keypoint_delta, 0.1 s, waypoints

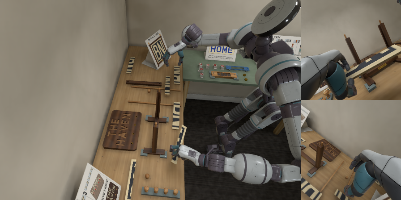R 182 874 1196, 2 100 -2, -100 2 -3, 62, tips 21 17 153, 30 99 155, 6 99 155. L 172 1102 616, -46 83 30, 82 53 -22, 16, tips 24 -33 133, 26 -83 135, 9 -55 79. Base. Camera 1994, 2 72 69, 100 -2 0

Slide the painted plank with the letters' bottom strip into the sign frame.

R470477417475500496523499501t500512500i500485500m500486500 L527457519432451517465458510t501482493i504519491m500501501 B500500500
